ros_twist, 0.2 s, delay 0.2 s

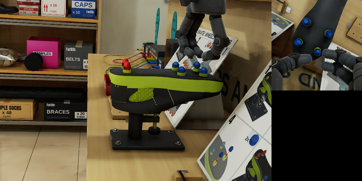R 758 -113 218, 0 0 -100, -40 92 0, 20, tips 0 -22 158, 15 21 160, -15 20 160. Base. Camera 473 -968 359, 14 96 -26, 99 -13 7

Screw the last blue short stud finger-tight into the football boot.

twist: {linear: {x: -0.008, y: -0.013, z: 0.028}, angular: {x: 0.00, y: 0.00, z: 0.00}}
gripper: {position: 0.020}
thumb: {thumb_x: 0.000, thumb_y: 0.000, thumb_z: 0.000}
index: {index_x: 0.000, index_y: 0.000, index_z: 0.000}
middle: {middle_x: 0.000, middle_y: 0.000, middle_z: 0.000}
cmd_vel: {linear: {x: 0.000, y: 0.000}, angular: {z: 0.00}}
